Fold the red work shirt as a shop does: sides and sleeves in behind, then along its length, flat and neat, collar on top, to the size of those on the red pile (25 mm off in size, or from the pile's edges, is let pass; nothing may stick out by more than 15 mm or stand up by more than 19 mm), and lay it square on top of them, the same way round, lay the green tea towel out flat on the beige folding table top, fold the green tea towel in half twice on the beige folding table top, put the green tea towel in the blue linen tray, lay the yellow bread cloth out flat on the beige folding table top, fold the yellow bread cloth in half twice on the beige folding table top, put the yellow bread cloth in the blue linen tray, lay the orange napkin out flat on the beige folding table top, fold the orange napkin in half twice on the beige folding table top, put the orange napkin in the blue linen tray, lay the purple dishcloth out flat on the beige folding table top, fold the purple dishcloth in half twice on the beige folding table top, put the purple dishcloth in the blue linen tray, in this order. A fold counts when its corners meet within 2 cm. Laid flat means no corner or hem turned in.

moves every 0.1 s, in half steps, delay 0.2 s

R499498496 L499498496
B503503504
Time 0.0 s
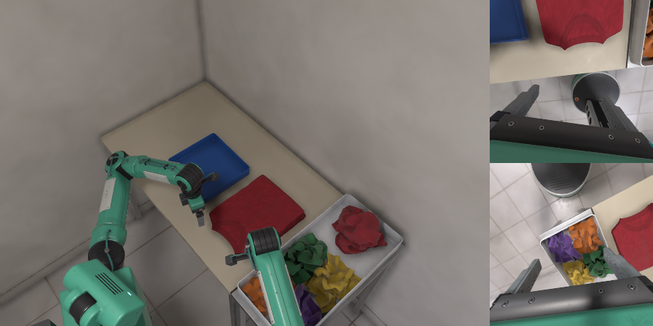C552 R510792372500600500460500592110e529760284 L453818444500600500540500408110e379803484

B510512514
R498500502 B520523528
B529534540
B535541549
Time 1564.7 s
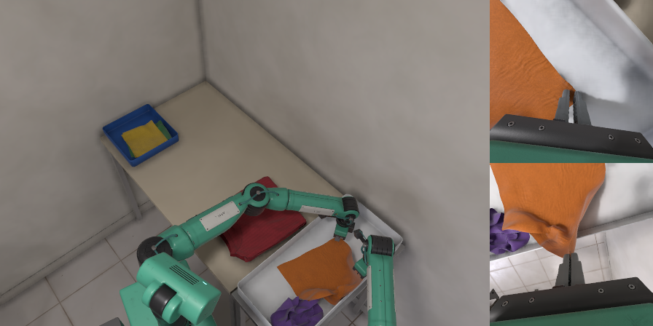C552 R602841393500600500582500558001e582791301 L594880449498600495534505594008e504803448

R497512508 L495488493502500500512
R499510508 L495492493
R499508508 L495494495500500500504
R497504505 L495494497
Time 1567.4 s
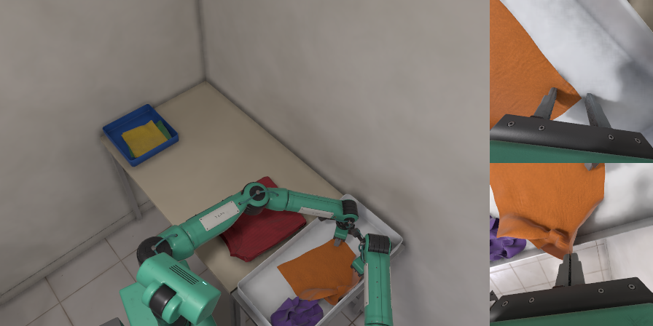C552 R602845396500600500582500558001e581793305 L595882449500600498534502594050e504803448

hold
L498518498
hold
hold
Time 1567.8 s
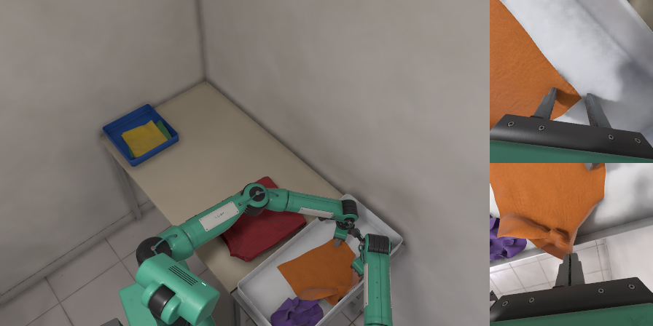C552 R602845396500600500582500558001e581793305 L595882449500600498534502594050e504804448

hold
hold
L496516499
hold
hold
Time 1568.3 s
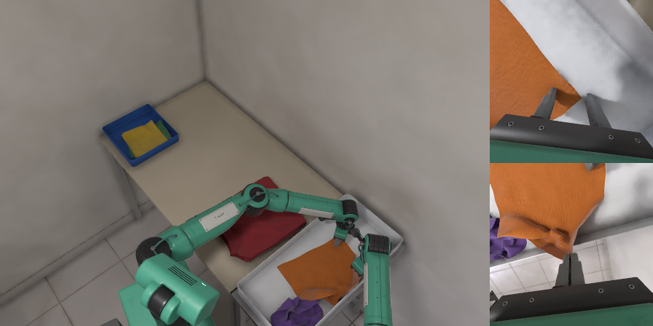C552 R602845396500600500582500558001e581793305 L595882449500600498534502594050e505804448

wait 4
L495516497498502500496
L495518495496502503500
L495518493496500503492
L494516489
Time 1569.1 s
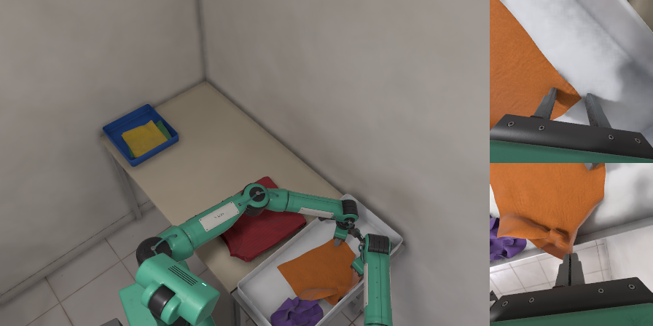C552 R602845396500600500582500558001e581793305 L595882449500600497534503594046e505804448

L492516489496500503495
hold
L492518489496500503495
L490518487
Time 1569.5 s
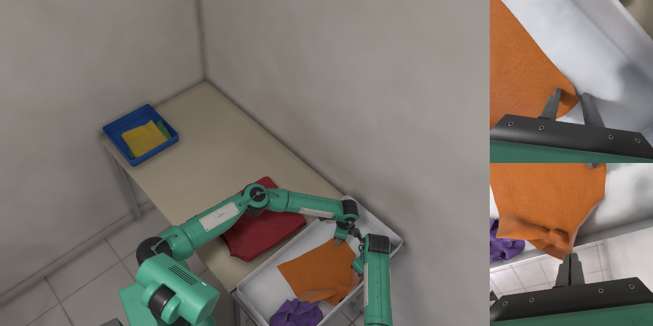C552 R602845396500600500582500558001e581793305 L595882448499600497534503594037e505804448

L490516489498500500496
L490516487
L493516491498500502497
hold
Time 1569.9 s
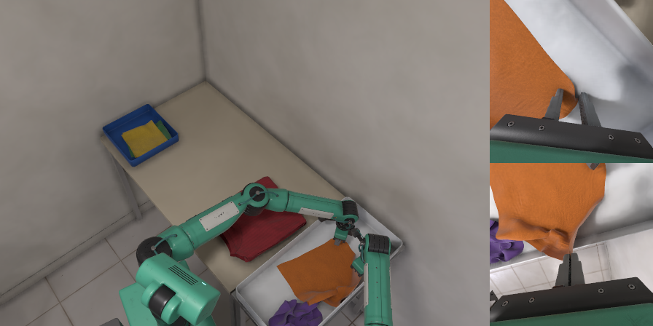C552 R602845396500600500582500558001e581793305 L594882447499600497534503594029e504804448

hold
hold
L493516493496500503496
L493514491
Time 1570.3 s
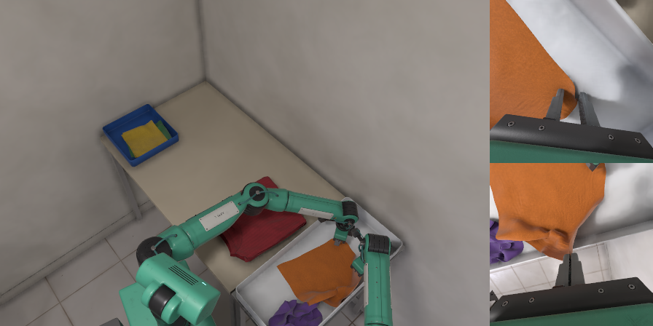C552 R602845396500600500582500558001e581793305 L594882447499600497534503594026e504804448

L492514489496502503495
L492512487
L493512491496500503495
L490510489
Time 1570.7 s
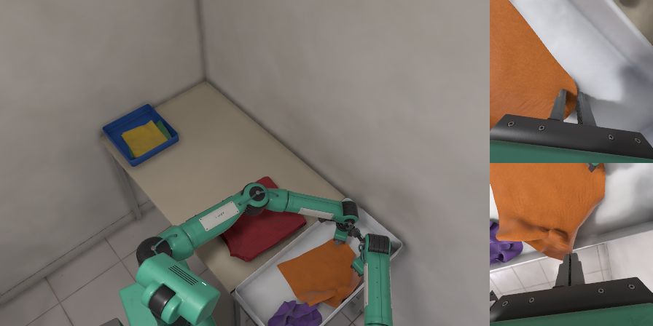C552 R602845396500600500582500558001e581793305 L594882446498600496535505594019e504804448

L493510491496500503496
L490510489494500503500
L493510491494500503497
L492512489492500503500
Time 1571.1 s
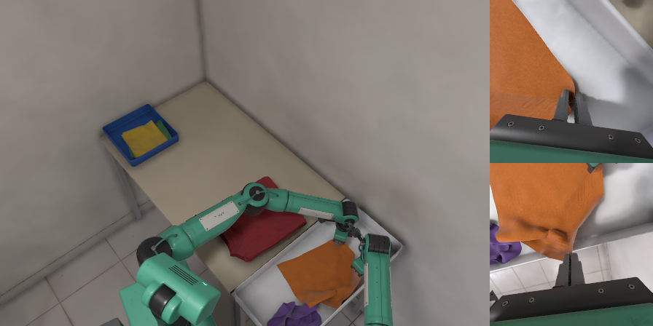C552 R602845396500600500582500558001e581793305 L594882445498600494534507594011e504804448

L493510491492500503495
hold
L495510495496500503500
hold
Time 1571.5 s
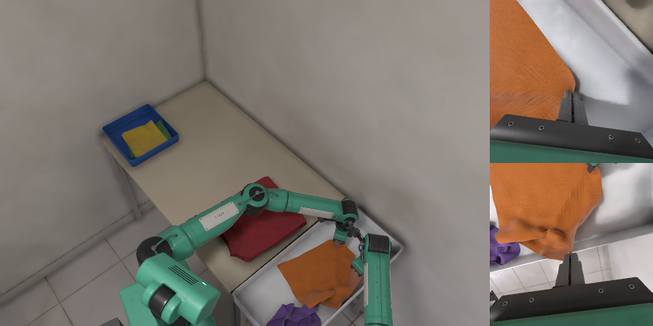C552 R602845396500600500582500558001e581793305 L593882444497599490534511593002e504805448

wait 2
L495508495
L495506497
L495502497
L495500497
hold
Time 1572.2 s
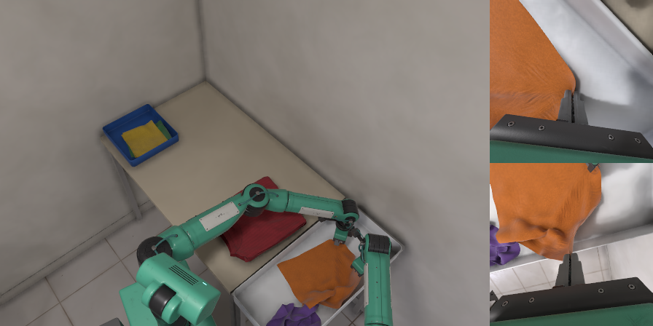C552 R602845396500600500582500558001e581793305 L593882444496599489534512593002e504805448

hold
hold
L495498497
hold
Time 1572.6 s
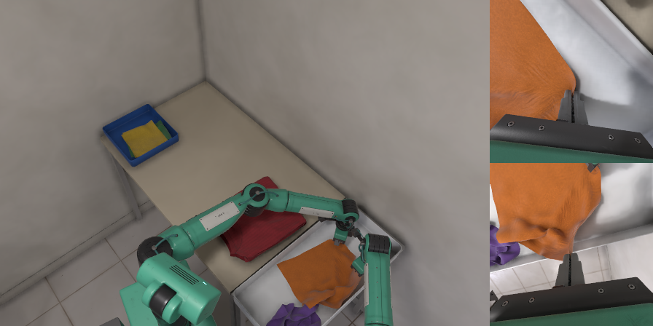C552 R602845396500600500582500558001e581793305 L593882444496599489534512593002e504805448

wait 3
L498502498
L497508496
L497512496
L497514496
hold
